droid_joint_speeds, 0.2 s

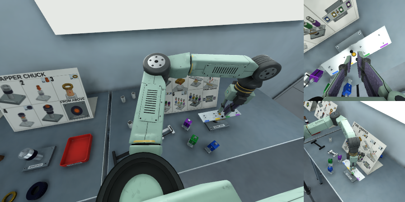R joints 12 107 86 97 73 91 -78, 467 -454 115, 0 0 -100, -53 -85 0, 16. Torso joints 616. Base. Head -12 48. Camera 233 -17 544, 65 -14 -74, -21 -98 0

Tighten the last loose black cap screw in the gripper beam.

[0.00, 0.06, 0.06, -0.05, -0.05, -0.05, -0.65, 0.87, 0.000, 0.000, 0.000, 0.00, 0.00, 0.00]
